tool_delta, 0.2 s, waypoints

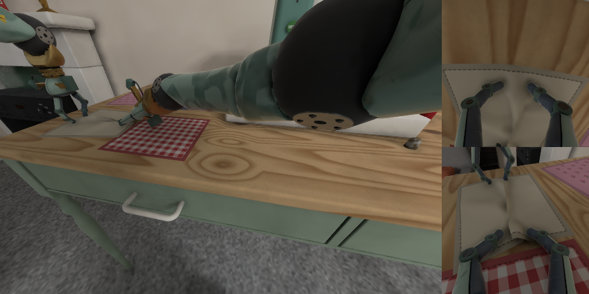R -233 156 348, -81 48 34, 38 0 92, 26, tips 0 -19 96, 0 18 97. L -377 155 367, 0 100 0, 9 0 100, 26, tips 0 19 96, 0 -18 96. Camera 165, 0 56 83, 100 0 0

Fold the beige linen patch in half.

R500500500500500500491t500505500i500495500 L500500501500500500493t500496500i500504500
